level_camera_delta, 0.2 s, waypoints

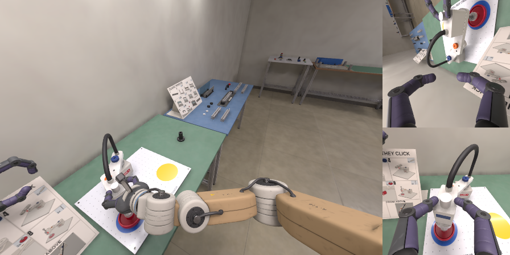R -245 437 272, -75 42 51, 56 0 83, 31, tips 0 -24 146, 0 24 147. L -418 336 233, 33 60 73, -39 79 -47, 37, tips 0 27 130, 0 -27 131. Base. Camera 664, 0 58 82, 100 0 0

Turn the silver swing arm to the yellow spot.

R500500500500501500491t500505500i500495500 L500500500500500500501t500500500i500500500 B500500500
